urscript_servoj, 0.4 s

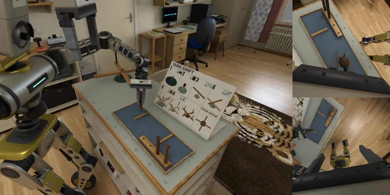R joints 152 16 -115 61 -36 115 -136, 386 -115 530, 0 0 -100, 0 -100 0, 110. L joints 105 48 -114 91 -53 60 119, 488 165 155, 0 -50 -86, -100 0 0, 14. Torso joints 418. Base. Camera 574 -520 661, -7 82 -57, 100 8 0
servoj([2.6482, 0.2734, -2.0130, 1.0712, -0.6213, 2.0005, -2.3684]) # right
rq_move(0) # right
servoj([1.8278, 0.8414, -1.9942, 1.5801, -0.9298, 1.0405, 2.0690]) # left
rq_move(223) # left
set_torso([0.418])
set_base([0.000, 0.000, 0.0000])

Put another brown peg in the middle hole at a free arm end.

servoj([2.6481, 0.2737, -2.0133, 1.0716, -0.6222, 2.0004, -2.3690]) # right
servoj([1.8989, 1.1493, -2.0299, 1.7031, -1.0008, 1.1081, 2.0760]) # left
rq_move(255) # left
set_base([0.000, 0.000, -0.0003])
